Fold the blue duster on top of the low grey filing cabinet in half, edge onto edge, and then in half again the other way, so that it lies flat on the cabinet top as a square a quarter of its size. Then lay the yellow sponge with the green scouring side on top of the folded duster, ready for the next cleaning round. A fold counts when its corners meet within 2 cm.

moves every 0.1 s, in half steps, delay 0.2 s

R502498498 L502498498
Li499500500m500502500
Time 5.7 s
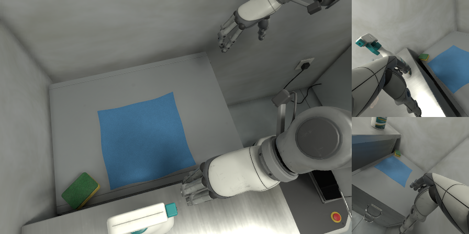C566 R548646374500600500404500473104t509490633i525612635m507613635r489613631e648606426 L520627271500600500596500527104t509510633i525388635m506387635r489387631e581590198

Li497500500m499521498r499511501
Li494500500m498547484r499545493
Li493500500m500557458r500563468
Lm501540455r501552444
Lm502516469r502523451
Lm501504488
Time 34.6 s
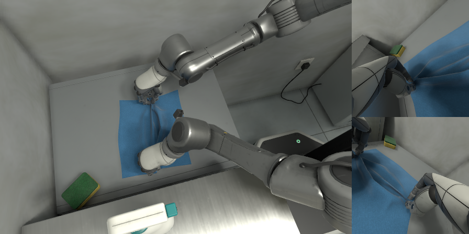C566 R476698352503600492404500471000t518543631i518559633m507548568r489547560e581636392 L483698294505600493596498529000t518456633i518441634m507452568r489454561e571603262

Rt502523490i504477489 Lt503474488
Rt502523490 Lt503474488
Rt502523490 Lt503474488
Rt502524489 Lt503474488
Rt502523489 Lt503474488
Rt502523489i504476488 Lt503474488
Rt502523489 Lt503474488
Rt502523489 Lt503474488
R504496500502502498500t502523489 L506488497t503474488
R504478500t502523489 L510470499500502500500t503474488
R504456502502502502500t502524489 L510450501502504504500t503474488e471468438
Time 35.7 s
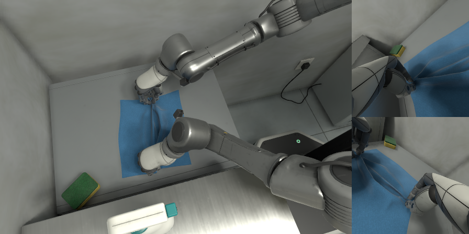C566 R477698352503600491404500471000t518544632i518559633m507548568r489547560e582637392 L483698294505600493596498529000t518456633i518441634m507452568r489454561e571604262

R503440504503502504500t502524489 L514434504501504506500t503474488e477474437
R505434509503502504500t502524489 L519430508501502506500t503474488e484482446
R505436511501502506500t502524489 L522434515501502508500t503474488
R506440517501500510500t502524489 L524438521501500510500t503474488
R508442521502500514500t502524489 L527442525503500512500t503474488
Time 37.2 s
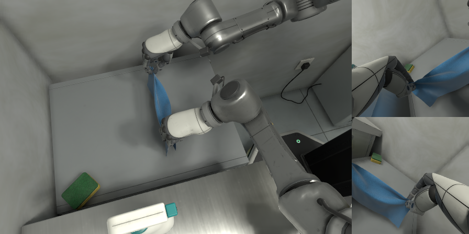C566 R480668364478597494406477474000t518544632i518560634m507548567r489547560e596635406 L496667307477597494594524526000t518456633i518441634m507452568r489454561e562591240

Rt502524489 Lt503474488
Rt502524489 Lt503474488
Rt502524489i504475488 Lt503474488
Rt502524489 Lt503474488
Rt502524489 Lt503474488
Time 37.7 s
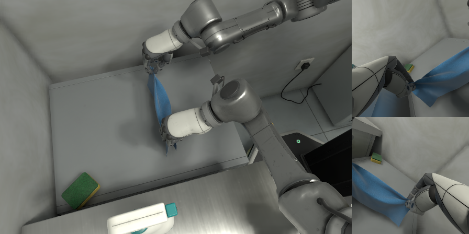C566 R481668364478597494406477475000t518544632i518560634m507548567r489547560e596635406 L496667308477597494594524526000t518456633i518441634m507452568r489454561e562591240

Rt502525489 Lt503474488
Rt502525489 Lt503474488
Rt502525488i504474487 Lt503474488
Rt502525488 Lt503474488
Rt502525488 Lt503474488
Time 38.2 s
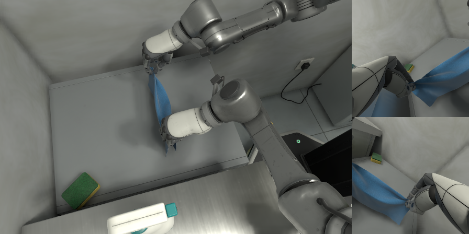C566 R480668364478597494406477475000t518545633i519560634m507548567r489547560e596635406 L496667308477597494594524526000t518456633i518441634m507452568r489454561e562591240

Rt502525488 Lt503474488
Rt503525488 Lt503474488
Rt503525488 Lt503474488
Rt503525488 Lt503474488
Rt503525488 Lt503474488
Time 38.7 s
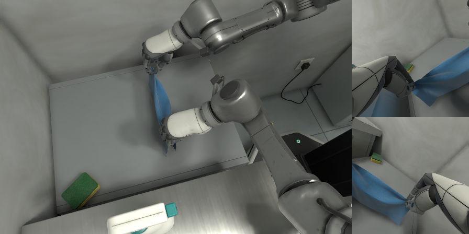C566 R480668364478597494406477475000t518544633i518559634m507548567r489547560e596635406 L496667308477597494594524526000t518456633i518441634m507452568r489454561e562591240

Rt503525488 Lt503474488
Rt503525488 Lt503474488
Rt503525488 Lt503474488
Rt503525488 Lt503474488
Rt503525488 Lt503474488
Rt503525488 Lt503474488
Rt503525488 Lt503474488
Rt503525488 Lt503474488
Rt503525488 Lt503474488
Rt503525488 Lt503474488
Rt503525488 Lt503474488
Rt503525488 Lt503474488
Rt503525488 Lt503474488
Rt503525488 Lt503474488
Rt503525488 Lt503474488
Rt503525488 Lt503474488
Rt503525488 Lt503474488
Rt503525488 Lt503474488
Rt503525488 Lt503474488
Rt503525488 Lt503474488
Rt503525488 Lt503474488
Rt503525488 Lt503474488
Rt503525488 Lt503474488
Rt503525488 Lt503474488
Rt503525488 Lt503474488
Rt503525488 Lt503474488
Rt503525488 Lt503474488
Rt503525488 Lt503474488
Rt503525488 Lt503474488
Rt503525488 Lt503474488
Rt503525488 Lt503474488
Rt503525488 Lt503474488
Rt503525488 Lt503474488
Rt503525488 Lt503474488
Rt503525488 Lt503474488
Rt503525488 Lt503474488
Rt503525488 Lt503474488
Rt503525488 Lt503474488
Rt503525488 Lt503474488
Rt503525488 Lt503474488
Rt503525488 Lt503474488
Rt503525488 Lt503474488
Rt503525488 Lt503474488
Rt503525488 Lt503474488
Rt503525488 Lt503474488
Rt503525488 Lt503474488
Rt503525488 Lt503474488
Rt503525488 Lt503474488
Rt503525488 Lt503474488
Rt503525488 Lt503474488
Rt503525488 Lt503474488
Rt503525488 Lt503474488
Rt503525488 Lt503474488
Rt503525488 Lt503474488
Rt503525488 Lt503474488
Rt503525488 Lt503474488
Rt503525488 Lt503474488
Rt503525488 Lt503474488
Rt503525488 Lt503474488
Rt503525488 Lt503474488
Rt503525488 Lt503474488
Rt503525488 Lt503474488
Rt503525488 Lt503474488
Rt503525488 Lt503474488
R514498502500500504500t503525488 L514500504498500502500t503474488
R531500508497498508500t503525488 L531504508497500506500t503474488
R545506513495498509500t503525488 L545510513497500508500t503474488
R552512516495498509500t503525488 L550514516495500509500t503474488e510520519
R552520516495500507500t503525488 L552520518495498507500t503474488e511522524
R548522516495500507500t503525488 L550524518495498507500t503474488e519538522
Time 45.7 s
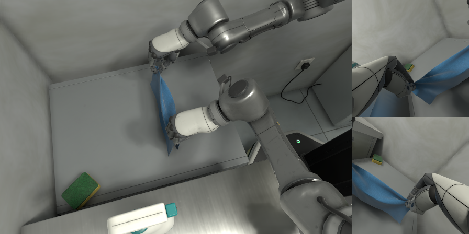C566 R486669365473596492407472474000t518544633i518559634m507548567r489547560e604636407 L501668309474596492593527525000t518456633i518441634m507452568r489454561e563594241

R546528516495500507500t503525488 L546526516495500507500t503474488e528552515
R546530516495498507500t503525488 L547530514495500505500t503474488e534558516
R547530514495498507500t503525488 L547532514495498507500t503474488e538558519
R547532512495500507500t503525488 L545534513497498508500t503474488e540558519
R545536511497500508500t503525488 L545534511497500508500t503474488e544558517
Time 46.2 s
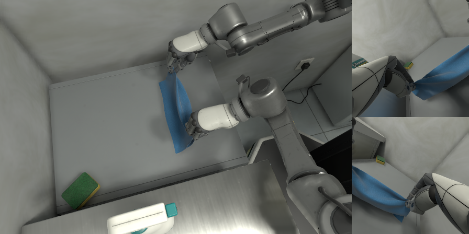C566 R498675370467593487410465475000t518544633i518559634m507548567r489547560e621638409 L514675314468594488591534524000t518456633i518441634m507452568r489454561e569605245

R543536511497500508500t503525488 L543536509495500509500t503474488e548556518
R543536509497500508500t503525488 L545538509497500510500t503474488e550554520
R543538509497500510500t503525488 L543538509497500510500t503474488e550552520
R541538509497500510500t503525488 L541538509497500510500t503474488e552550520
R541538509497500510500t503525488 L541538511499500510500t503474488e554548521
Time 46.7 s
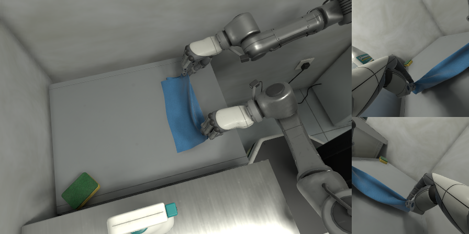C566 R510685373460590484413457476000t518545633i518560634m507548567r489547560e636639406 L525685317461591484587542524000t518456633i518441634m507452568r489454561e582620250

R537534509497500508500t503525488 L537536509499500508500t503474488e552542518
R531528508499500506500t503525488 L534530506499500506500t503474488e548534518
R522518505t503525488 L522518503500500504500t503474488e533522512
R508506501500500502500t503525488 L510506501t503474488
Rt503525488 Lt503474488
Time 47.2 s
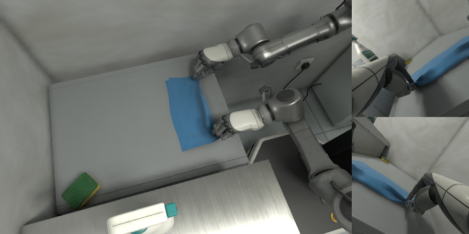C566 R520695376453587482416450477000t518545633i518560634m507548567r489547560e646639403 L535695320454587482584549523000t518456633i518441634m507452568r489454561e596632255

R500498498t503525488 Lt503474488
Rt503525488 Lt503474488
Rt503525488 Lt503474488
Rt503525488 Lt503474488i505525488
Rt503525488 L500500498t503474488
Rt503525488 Lt503474488
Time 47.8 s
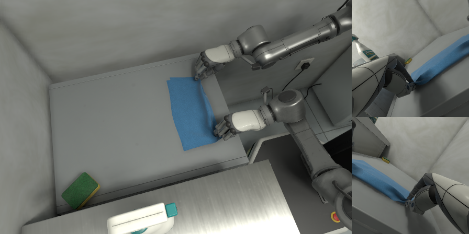C566 R520696376453586482417449477000t518545633i518560634m507548567r489547560e647639403 L536696320454587482584550523000t518455633i518441634m507452568r489454561e597633255

Rt503525488 Lt503473487i505526487
Rt503525488 Lt503473487
Rt503525488 Lt503473487
Rt503525488 Lt503473487
Rt503525488e500502496 Lt503473487
Rt503525488e504506486 Lt503473487
Rt503525488e507510479 Lt503473487
Rt503525488e505514472 Lt503473487
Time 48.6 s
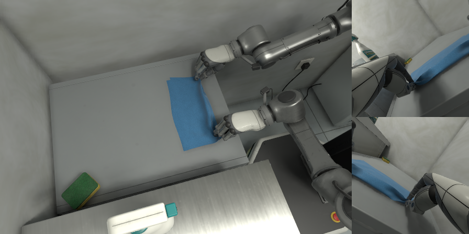C566 R520696376453586482417449477000t518545633i518560634m507548567r489547560e647639402 L536696320454587482584550523000t518456633i518441634m507452568r489454561e597633255

Rt503525488e506516464 Lt503473487
Rt503525488e505520454 Lt503473487
Rt503525488e503518454 Lt503473487
Rt503525488e499512472 Lt503473487
Rt503525488 Lt503473487
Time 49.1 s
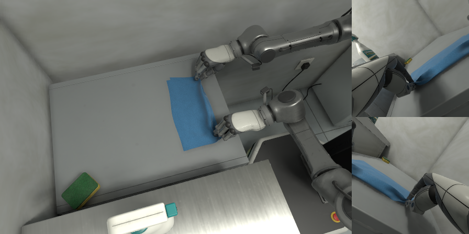C566 R520696376452586482417449477000t518545633i518560634m507548567r489547560e649643393 L536696320454587482584550523000t518456633i518441634m507452568r489454561e597634255

Rt503525488 Lt503473487
Rt503525488 Lt503473487
Rt503525488 Lt503473487
Rt503525488 Lt503473487e485488504
Rt503525488 Lt503473487e463468510
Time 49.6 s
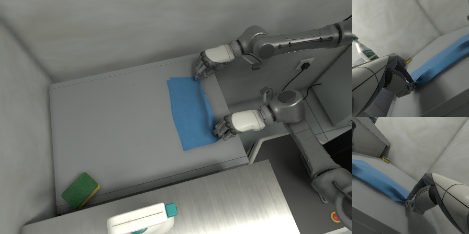C566 R520696376453586482417449477000t518545633i518560634m507548567r489547560e649644390 L536696320454587482584550523000t518456633i518441634m507452568r489454561e597634255

Rt503525488 L500496500t503473487e450456514
Rt503525488 Lt503473487e449452520
Rt503525488 L502498500500500500500t503473487e451448524
Rt503525488 Lt503473487e454446531
Rt503525488 L502496498t503473487e469460524
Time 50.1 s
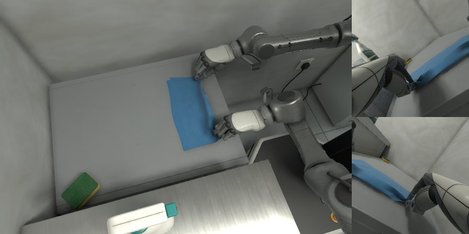C566 R520696376453586482417449477000t518545633i518560634m507548567r489547560e649644390 L535696320453586482583550523000t518456633i518441634m507452568r489453561e588625257

Rt503525488 Lt503473487
Rt503525488 Lt503473488
Rt503525488 Lt503473488
Rt503525488 Lt503473487
R502494498500500498500t503525488 L502496500500500498500t503473487i505527486
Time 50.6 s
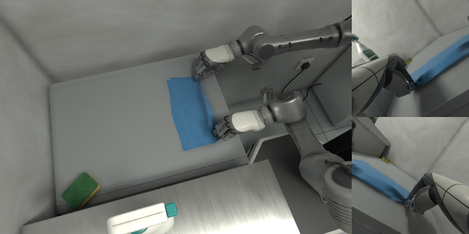C566 R520696376453586482417449477000t518545633i518560634m507548567r489547560e649644390 L535696320453586482583550523000t518455633i518441634m507452568r489453561e581618261

R504478497503500490500t503525488 L506480499501500490500t503473487e490496481
R506458497506500483500t503525488 L509460495504500482500t503473487e481490459
R509442495509500475500t503525488 L509442493509500475500t503473487e463470453
R513434495510500469500t503525488e479502506 L513434495512500471500t503473487e457456453
R516434498510500467500t503525488e472498529 L516434498510500467500t503473487e465460456
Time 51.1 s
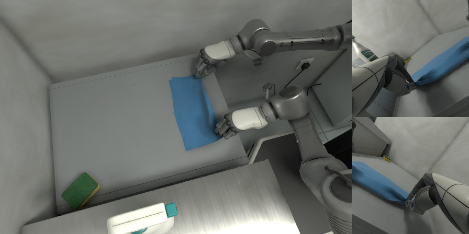C566 R521690376461591484413458476000t518545633i518559634m507548567r489547560e649646386 L537690320462591484588541524000t518455633i518440635m507452568r489453561e579616257

R520438498512500465500t503525488e462498532 L520438498510500467500t503473487e473468456
R524442499512500465500t503525488 L524444499510500467500t503473487
R527446497512500465500t503525488 L529450497510500465500t503473487
R532454498510500465500t503525488 L534456498510500465500t503473487
R540462501510500465500t503526488 L540464501512500467500t503473487e495492473
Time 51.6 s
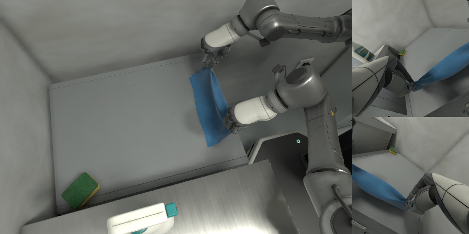C566 R527676376487599494405486473000t518544633i518559634m507548567r489547560e642646390 L542676320488599493596514526000t518455633i518440634m507452568r489453561e571607244

R550472502512500465500t503526488 L550474504512500467500t503473487
R556482503512498465500t503526488 L556484505510500467500t503473487
R552490502510498471500t503526488 L552492502507500473500t503473487
R542494503507498477500t503526488 L542496503507498479500t503473487
R524498501t503526488 L524498501t503473487
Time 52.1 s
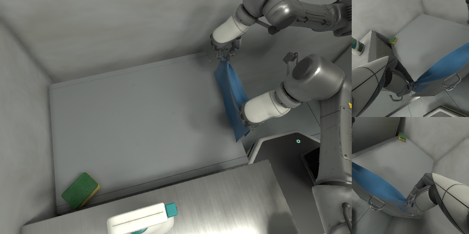C566 R541667377520598505406521474000t518544633i518559634m507548567r489547560e634643399 L557667321521598505594478526000t518455633i518441634m507452568r489453561e571607237

R508498499501500494500t503526488 L508498499500500496500t503473487
Rt503526488 Lt503473487
Rt503526488i505474487 Lt503473487
Rt503526488 Lt503473487
Rt503526487i505474487 Lt503473487
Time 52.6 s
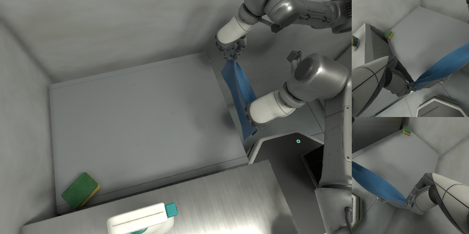C566 R545667378529596507408530475000t518544633i518559634m507548567r489547560e632642401 L561667322528596507592471526000t518455633i518441634m507452568r489453561e572609235

Rt503527487 Lt503473487
R502500496t503527487 Lt503473487
Rt503527487i505474487 Lt503473487
Rt503527487 Lt503473487
Rt503527487 Lt503473487
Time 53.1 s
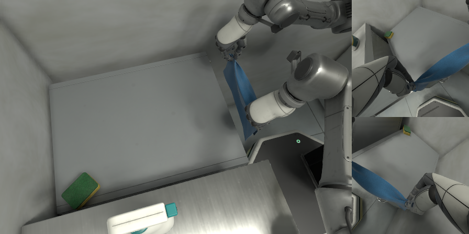C566 R545667377529595507408530475000t517544633i518558634m507548567r489547560e632642401 L561667322528596507592471526000t518455633i518441634m507452568r489453561e572609236

Rt503527487 Lt503473487
Rt503527487 Lt503473487
Rt503527487 Lt503473487
Rt503527487 Lt503473487
Rt503527487 Lt503473487
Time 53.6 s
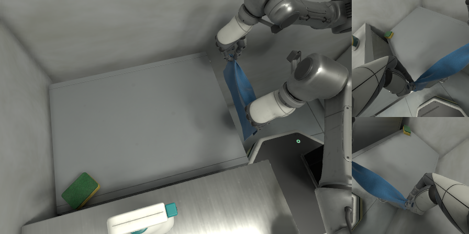C566 R545667377529596507408530475000t517543633i518558634m507548567r489547560e632642401 L561667322528596507592471526000t518455633i518441634m507452568r489453561e572609236

Rt503527487 Lt503473487
Rt503527487 Lt503473487
Rt503527487 Lt503473487
Rt503527487 Lt503473487
Rt503527487 Lt503473487
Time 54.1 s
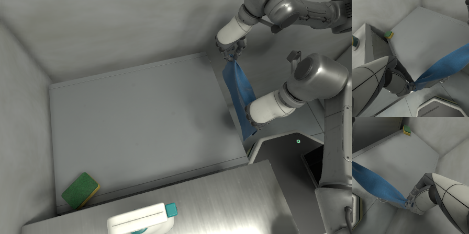C566 R545667377529596507408530475000t517543633i518558634m507548567r489547560e632642401 L561667322528596507592471526000t518455633i518441634m507452568r489453561e572609236

Rt503527487 Lt503473487
Rt503527487 Lt503473487
Rt503527487 Lt503473487
Rt503527487 Lt503473487
R504502500t503527487 L502504498t503473487
R506518501t503527487 L504520498502500500500t503473487
R506534499502500500500t503527487 L508536501502500498500t503473487e508510499
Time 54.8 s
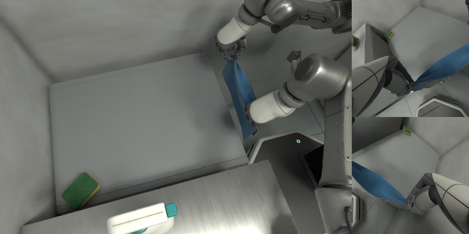C566 R545667377529596507408530475000t517543633i518558634m507548567r489547560e632642401 L561667322528596507592471526000t518455633i518441634m507452568r489453561e572609236

R506546499t503527487 L506548499t503473487e510514501
R500552500502498498500t503528487 L500552498502500498500t503473487e512518499
R488552497t503528487 L489552495502500498500t503473487e510516497
R475546493502500498500t503528487 L475546491502500496500t503473487e507508495
R463538488502500496500t503528487 L463538488502500496500t503473487e503502494
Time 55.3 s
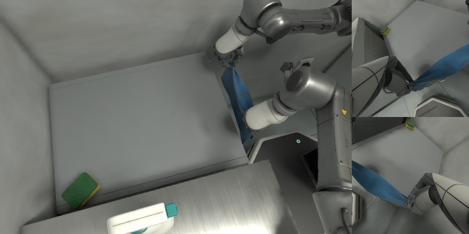C566 R546677378530595508408531474000t517543633i518558634m507548567r489547560e636643399 L561677322530595508592469525000t518455633i518441634m507452568r489453561e575613235

R456528485500500496500t503528487 L456528485502500496500t503473487e498498496
R450518484t503528487 L450520484t503473487e495494495
R448514484500500500500t503528487 L448516484t503473487e494490497
R448510484502500500500t503528487 L448512484502498500500t503473487e492488499
R448508484t503528487 L446508483t503473487
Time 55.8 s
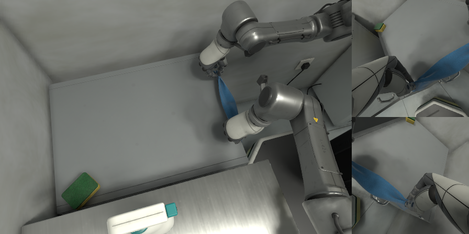C566 R534688374533594509410534475000t517544633i518559634m507548567r489547560e625645395 L549688319534594509591465524000t518455633i518441634m507452568r489453561e575613234

R445508485500500500500t503528487 L446508483500500500500t503473487
R445508485t503528487 L448508484t503473487
R448508484500500500500t503528487 L448510484502500500500t503473487
R448510484t503528487 L448510484502500500500t503473487
R448510484502500500500t503528487i505473487 L446510483t503473487
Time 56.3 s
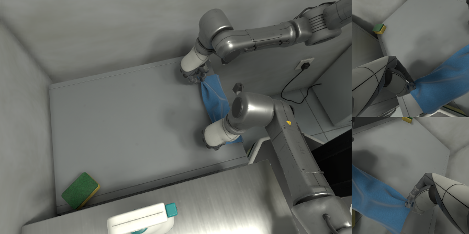C566 R519691370535593510410536475000t517544633i518559634m507548567r489547560e609646391 L534691314535593509590464525000t518455633i518441634m507452568r489453561e573610235

R448510484t503528487 L448510484500500500500t503473487e491488521
R448510484t503528486i505473486 L447512486t503473487e491488525
R450512484500500500500t503529486i505473486 L450512484t503473487e495492528
R456510485t503529486 L455510487502500500500t503473487e497492528
R465506488t503529486 L465506488t503473487e493488523
